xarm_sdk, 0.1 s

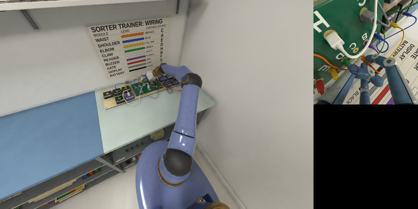R 753 -114 76, 61 46 -65, 52 39 76, 18, tips 0 28 101, 11 1 143, -11 1 143. Base. Camera 9 117 654, 57 -28 -77, -44 -90 0
arm.set_servo_cartesian([753.0, -114.2, 76.1, 130.3, -0.3, 127.2])
arm.set_gripper_position(107)
arm.move_thumb(0.0, 28.1, 101.1)
arm.move_index(11.3, 1.3, 142.8)
arm.move_middle(-11.3, 1.4, 143.5)
base.move(0.0, 0.0, 0.0)

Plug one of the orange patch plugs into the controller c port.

arm.set_servo_cartesian([753.1, -114.2, 75.8, 130.3, -0.3, 127.2])
arm.set_gripper_position(14)
arm.move_thumb(0.0, 27.1, 99.2)
arm.move_index(-3.6, -1.5, 134.9)
arm.move_middle(3.7, -1.4, 135.6)
base.move(0.0, -0.1, 0.0)
